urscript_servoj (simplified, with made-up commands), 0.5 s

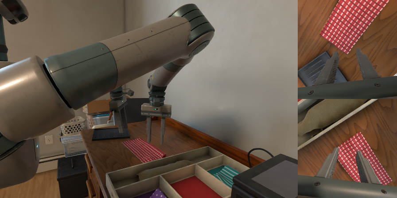R joints 116 6 -123 95 -63 61 27, 574 22 96, -1 -1 -100, -73 69 0, 46. L joints 95 53 -93 130 83 -85 32, 510 239 95, 17 -3 -98, -70 -71 -10, 46. Torso joints 580. Base. Camera 158 -584 423, 52 84 -18, 85 -52 2
right: servoj([2.0295, 0.1104, -2.1504, 1.6667, -1.0951, 1.0640, 0.4791])
right: rq_move(164)
left: servoj([1.6520, 0.9321, -1.6214, 2.2684, 1.4491, -1.4841, 0.5574])
left: rq_move(163)
set_torso([0.580])
set_base([0.000, 0.000, 0.0000])

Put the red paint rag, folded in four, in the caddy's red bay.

right: servoj([1.9757, 0.0116, -2.1791, 1.4080, -0.9394, 1.1491, 0.6750])
left: servoj([1.6237, 0.8301, -1.6109, 2.2457, 1.4281, -1.5124, 1.0085])
set_base([0.000, 0.000, -0.0003])
